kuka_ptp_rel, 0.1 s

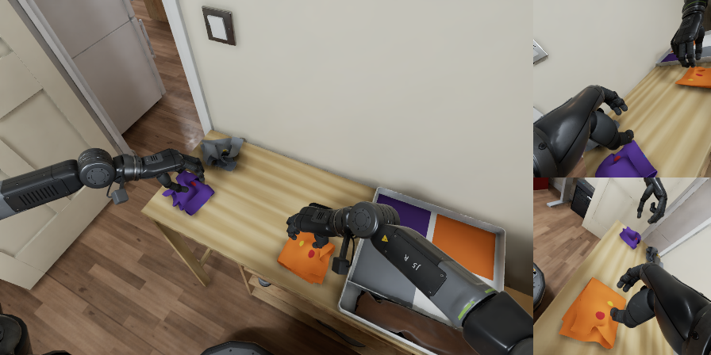R joints 98 32 -113 89 -48 39 125, 476 -37 929, 0 9 -100, 4 100 9, 39, tips 15 20 124, 24 74 125, 6 74 125, -10 41 66, -22 39 59. L joints 60 83 -67 115 97 -24 -6, 462 286 992, 24 -33 -91, -81 45 -38, 37, tips 15 -21 124, 24 -72 126, 6 -73 125, -10 -41 66, -21 -39 60. Torso joints 312. Base. Camera 182 -123 1613, 50 31 -81, 47 -88 -5

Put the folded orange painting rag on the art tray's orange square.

R: PTP_REL {A1 0.78, A2 -3.19, A3 -1.74, A4 -1.21, A5 -1.07, A6 -0.47, A7 3.07}
R: GRIP(39.6)
